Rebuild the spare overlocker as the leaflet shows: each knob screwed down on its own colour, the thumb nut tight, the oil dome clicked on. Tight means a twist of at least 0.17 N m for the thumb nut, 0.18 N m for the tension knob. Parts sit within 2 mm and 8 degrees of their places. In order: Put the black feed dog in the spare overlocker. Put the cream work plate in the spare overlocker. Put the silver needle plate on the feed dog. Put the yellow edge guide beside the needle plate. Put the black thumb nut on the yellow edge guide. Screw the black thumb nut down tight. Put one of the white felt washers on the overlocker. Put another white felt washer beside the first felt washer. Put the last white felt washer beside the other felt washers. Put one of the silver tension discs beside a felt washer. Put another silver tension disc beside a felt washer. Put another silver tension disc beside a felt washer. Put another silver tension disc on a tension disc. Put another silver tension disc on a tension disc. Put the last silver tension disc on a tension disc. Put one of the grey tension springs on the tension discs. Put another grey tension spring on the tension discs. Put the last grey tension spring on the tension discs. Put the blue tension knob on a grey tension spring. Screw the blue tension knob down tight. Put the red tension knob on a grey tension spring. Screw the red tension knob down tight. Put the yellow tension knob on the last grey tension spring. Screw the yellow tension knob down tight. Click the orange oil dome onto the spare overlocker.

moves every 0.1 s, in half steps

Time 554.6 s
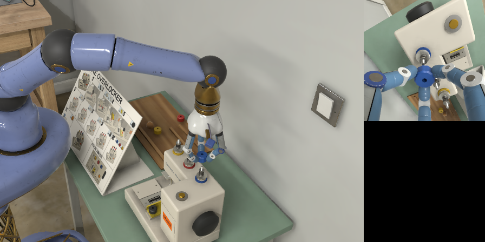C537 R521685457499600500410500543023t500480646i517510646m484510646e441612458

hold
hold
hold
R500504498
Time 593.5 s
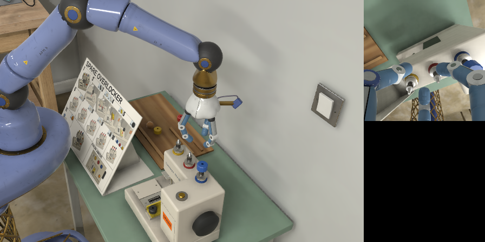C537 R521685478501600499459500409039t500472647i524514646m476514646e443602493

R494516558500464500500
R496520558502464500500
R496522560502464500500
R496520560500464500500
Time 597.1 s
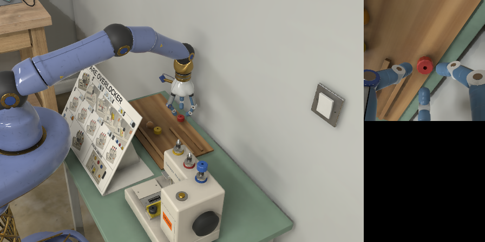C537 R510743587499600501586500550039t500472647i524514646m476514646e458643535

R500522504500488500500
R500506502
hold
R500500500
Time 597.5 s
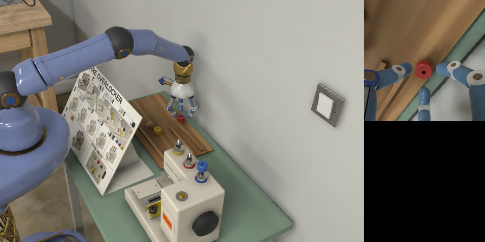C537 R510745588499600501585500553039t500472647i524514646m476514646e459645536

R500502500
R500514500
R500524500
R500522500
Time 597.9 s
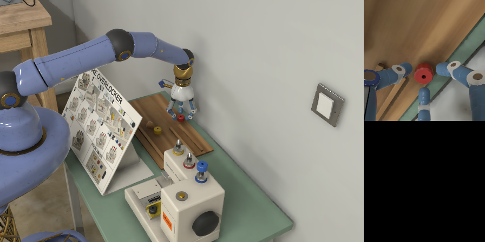C537 R510748588499600501585500553039t500472647i524514646m476514646e459647536

R500514500
R498508500
hold
hold
Rt500503500i499499500m502499500
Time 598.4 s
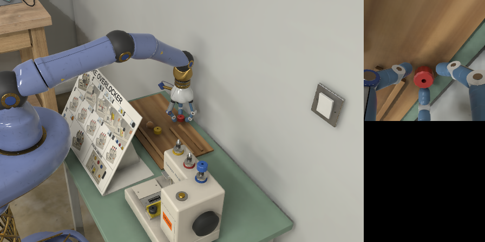C537 R509750588499600501585500553039t500472647i524514646m476514646e459649537

Rt500505500i497498500m504498500
Rt500505500
Rt500505500i497498500m504498500
Rt500505500i496498500m504498500
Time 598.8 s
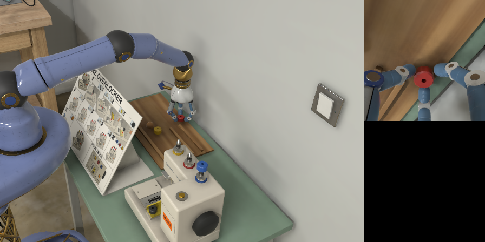C537 R509750588499600501585500553031t500478647i521512646m480512646e459649536

Rt500505500m504498500
Rt500505500i496498500m504498500
Rt500501499i499500499m501499499
Rt500504497i495497497m505496497
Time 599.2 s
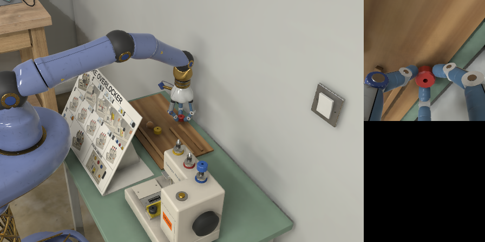C537 R509750588499600501585500553025t500481647i519511647m482511647e459649536

Rt500507496i491495495m510494495
Rt500509497i490494496m511494495
Rt500508497
R500498500
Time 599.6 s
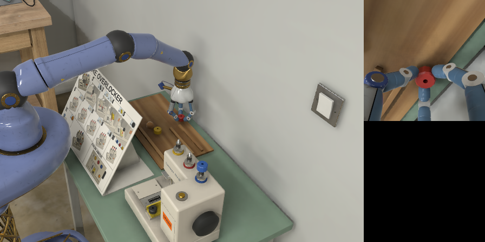C537 R509750588499600501585500553023t500482646i518510646m483510646e459649536

R502492500
R502484500
R500480500
R498478500
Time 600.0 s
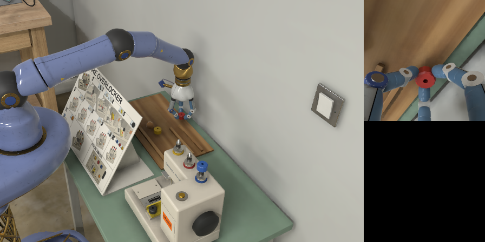C537 R510747588499600501585500553023t500482646i518510646m483510646e459647536

R500476500
R500480500
R500488500
hold
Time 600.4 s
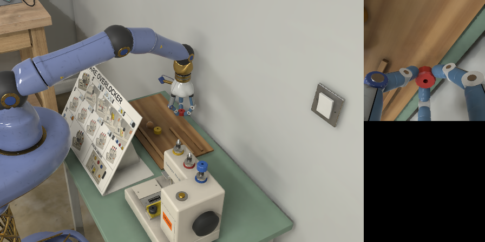C537 R510743588499600501585500553023t500482646i518510646m483510646e458644536

hold
hold
R499486474500488500500
R502472448500476500500e510456452
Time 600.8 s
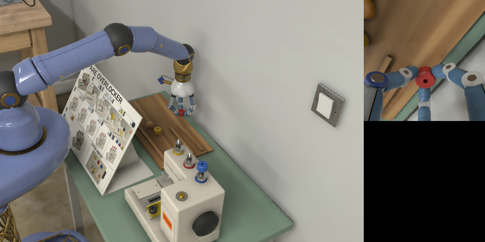C537 R510741584500600501581500558023t500482646i518510646m483510646e459642534

R505460434500468500500
R505456430500464500500
R505456426500464500500
R505458422498464502500
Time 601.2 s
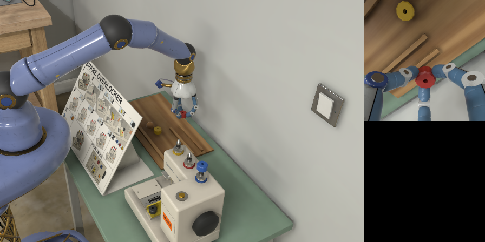C537 R510732568500600501563499578023t500482646i518510646m483510646e459630521

R505458422498464502500
R503456424500464502500
R503454424500464502500
R503454426498464502500
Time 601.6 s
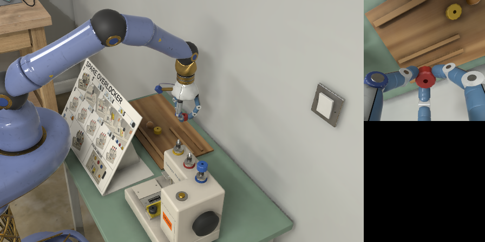C537 R511722551499600501539500592023t500482646i518510646m483510646e457620507

R505454424498464502500
R505456424500464500500
R505456424500464500500t500507497i490495495m511495495
R505456424498464502500e482478441
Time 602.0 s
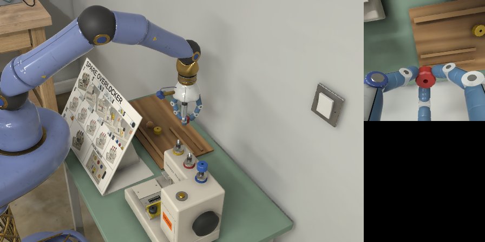C537 R512712534500600500512500599023t500482646i518510646m483510646e453612494

R505456424498464502500
R507456426500464502500
R507456428500464500500
R507458430500464500500
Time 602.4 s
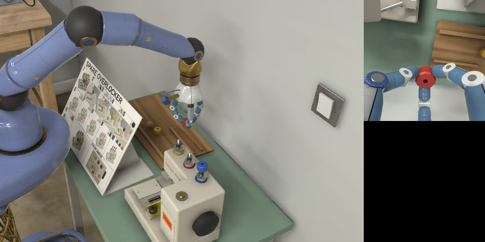C537 R513702518500600500484500599023t500482646i518510646m483510646e448608483

R505460426500464502500
R503460424498464502500
R503456426498464500500
R507454432500464500500
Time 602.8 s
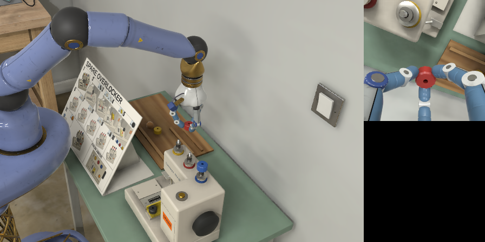C537 R513693501500600499457500590023t500482646i518510646m483510646e443605474

R507456432500464500500
R505460430500464500500
R501464432500464500500e483502463
R501470434498464502500e485506463
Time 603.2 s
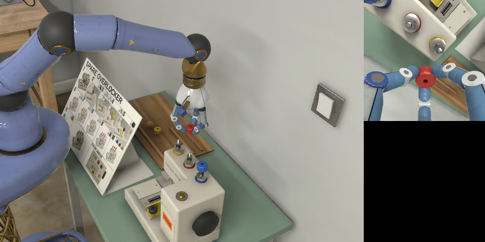C537 R514684486500600500434500575023t500482646i518510646m483510646e438605466

R500478436498464502500
R500484440500464500500
R500494446500464500500
R500504454500464500500
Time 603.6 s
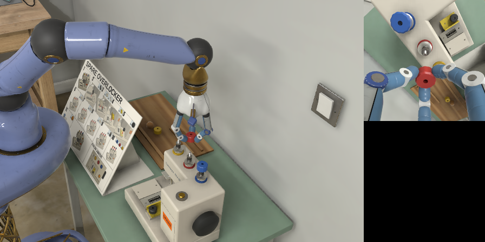C537 R514682473500600499416500554023t500482646i518510646m483510646e436606459

R503520468500472500500
R503528482498482500500
R502520492498492500500
hold
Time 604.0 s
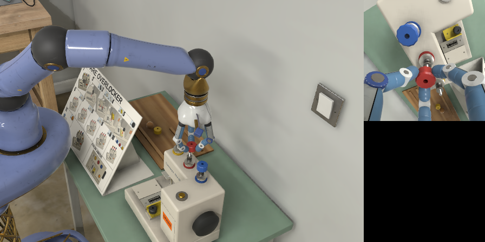C537 R515686470500600499410500544023t500482646i518510646m483510646e436609456

hold
R498504500
R496508500
R496506500
hold
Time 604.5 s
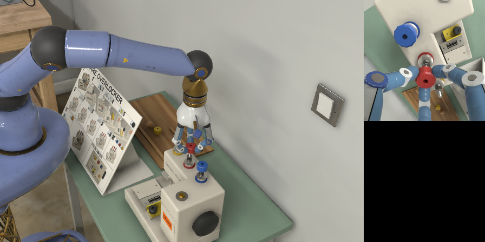C537 R514687470500600499410500544023t500482646i518510646m483510646e436609456

hold
R498506498
R498512498
R498514500
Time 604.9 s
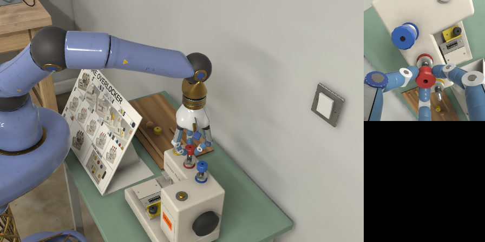C537 R514689469500600499410500544023t500482646i518510646m483510646e436609456

R500514502
R500510500
hold
hold
R498502500502544500500i490496496m511496495
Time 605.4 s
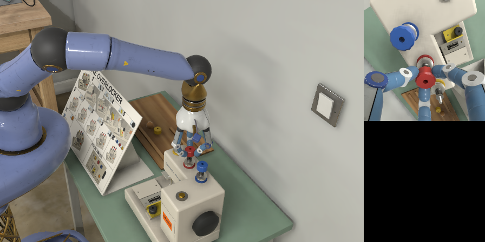C537 R514690469500600499410501544023t500482646i518510645m483510646e436609455

R498502500502590500500
R498502500500606500500
R498502502500608502500e501486524
R498502502500608502500
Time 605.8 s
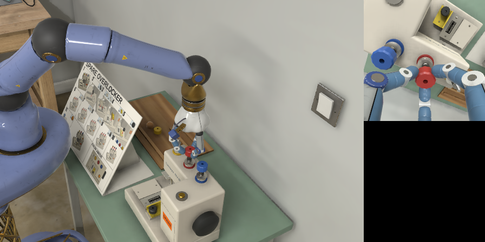C537 R513690470500600500463500593023t500482646i518510645m483511646e436606460

R498502502500608500500
R498502502500606500500
R498502502500608500500
R498502502500610500500e501492522
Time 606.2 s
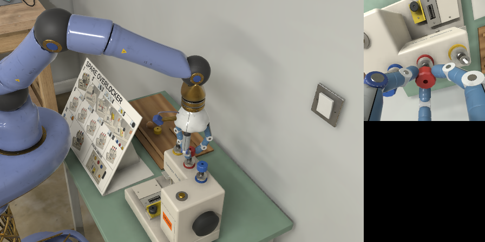C537 R513690470499600500542500591023t500482646i518510645m483511646e436603467

R498502504500610500500
R498504504502608500500i489498496
R500504504502608500500
R500502504500608500500
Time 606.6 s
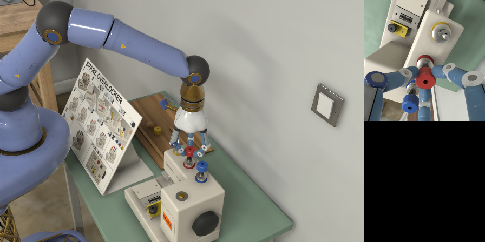C537 R513690470500600501595500531023t500483646i518510645m483511646e436601472

R500502504500608500500
R500502502500608500500e503496518
R502502502502608500500
R502502502502608500500
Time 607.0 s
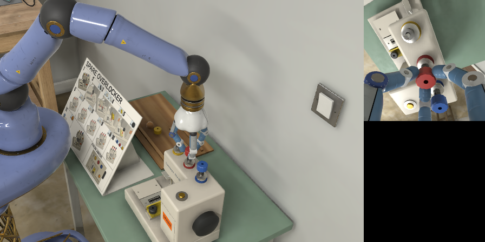C537 R514690471501600501588500452023t500483646i518511646m483511646e437600477

R502502502500608500500
R502500500500610500500
R502500500500608500500
R500500498500606500500
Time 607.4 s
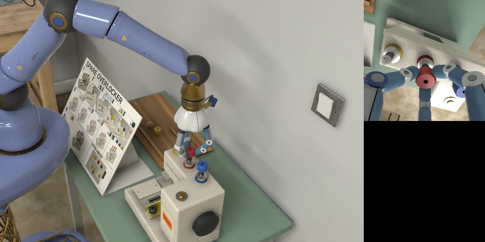C537 R514690471501600501525500403023t500483646i518511646m483511646e438599482

R500500496500606500500e503500516
R500502496500606500500
R500500496500608500500
R500500496500608500500
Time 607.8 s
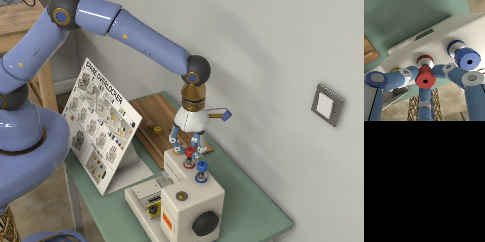C537 R514690470501600500446501416023t500482646i518510646m483511646e439599487

R498500496500600500500
R498500498500562502500
R498500498500522502500
hold
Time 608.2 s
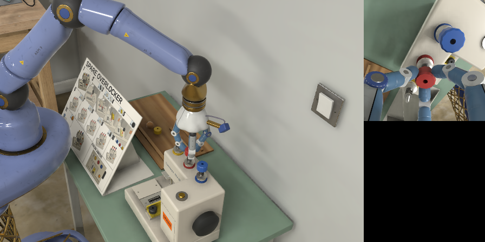C537 R514690470501600500413501451023t500482646i518510646m483510646e440600490

hold
R496500498t500504498i494499498m505497498
R496500498500492500500t500501500i499500500m501500500
R496500498500454500500t500499500i501501500m499501500
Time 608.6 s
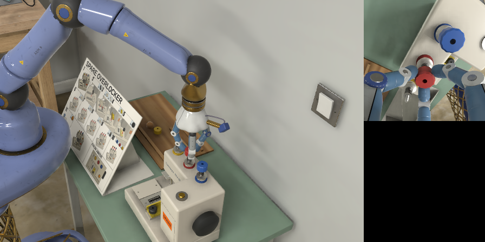C537 R514690469501600500416501445025t500481647i518510646m482510646e440599490

R498500498500414500500t500499500i501501500m499502500e495498478
R498500500500396500500t500499500i502501500m499502500
R498500500500394500500t500499499i503502500m498502500
R498500500500394500500t500492499i507504500m493504500
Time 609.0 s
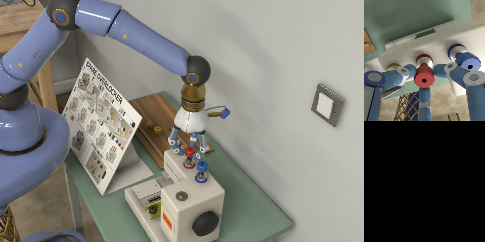C537 R514690470501600500478500402030t500478647i521512646m480512646e439599485

R500500500500396500500t500490499i505503500m494503500e495500474
R500500500500396500500t500493500i504502501
R500500500500396500500m498501501
R500500502500396500500
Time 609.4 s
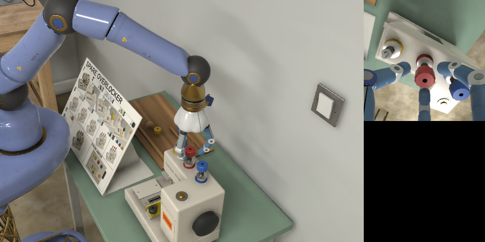C537 R514690470501600501555500417044t500469646i526514647m474515646e438599480

R500500500500394500500t500501500
R500500500500394500500
R500500500500394500500e497506472
R500500498500396500500
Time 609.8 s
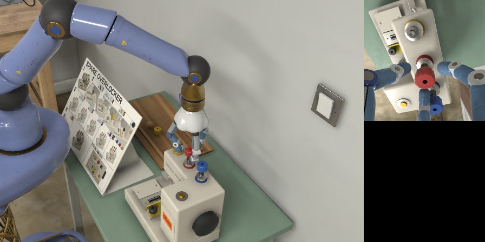C537 R514691470500600501598500482044t500470646i526515647m474515647e437600475

R500500498500398500500
R502500502500396500500
R502500502500396500500
R500500498500396500500
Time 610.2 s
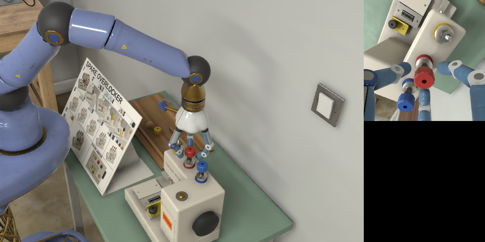C537 R514691470500600501581500558044t500470646i526515647m474515647e437601471

R498500500500394500500e499512470
R500500502500394500500
R500500500500396500500t500502501i498499500m502498500
R500500500500396500500t500502500i495498499m505497499
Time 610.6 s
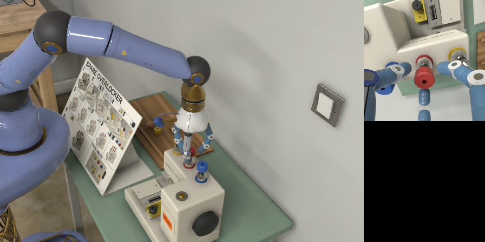C537 R513691470499600500514500599041t500471647i525514647m475514647e436604465

R498500500500396500500t500510496i486492494m514492494
R500498500500396500500t500503499i496498499m504498499e499514472
R500498500500396500500t500499501i503502501m497502501
R500500500498396500500i507504503m494504502
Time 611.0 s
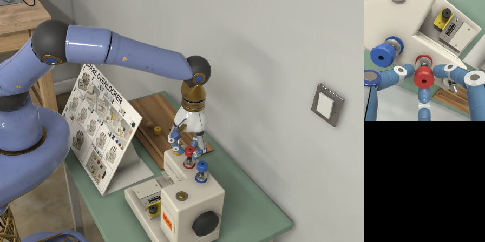C537 R513690470499600499439500579033t500474646i521512645m479512646e436607459

R500500500500402500500i505502502m496503502
R500500500500440500500i502501501m498501501
hold
Rm501500500
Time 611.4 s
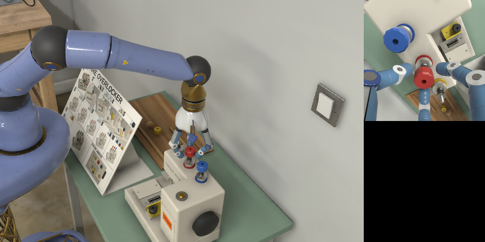C537 R513691470500600499414500552039t500473647i524514647m476514647e436608456

R500500500500500500500t500503500i497498500m503498500
Rt500505500i495497500m505497500
Rt500505500m505497500
Rt500505500i495497500m505497500
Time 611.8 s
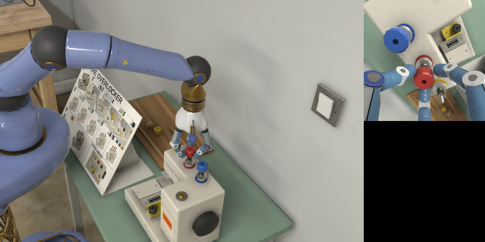C537 R513691469500600499414500551028t500478647i520511647m481511647e436609456

Rt500504499i494497498m506497498
R500498500t500511495i486492492m515491492
Rt500513494i484491491m517490491
Rt500511495i487493493m514491492
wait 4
R500496500
hold
hold
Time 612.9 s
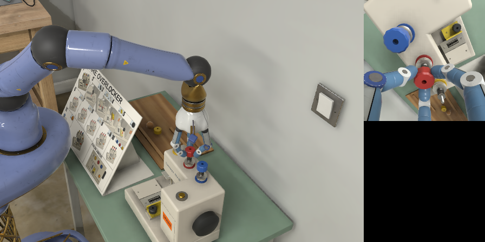C537 R513691470500600499414500552023t500481646i517509646m483510646e436609456

R500496500500546500500e498494506
R500496500500592500500
R498496500500606500500t500511495i486493493m515491492
R498494500500608500500t500512495i484492492m516489491
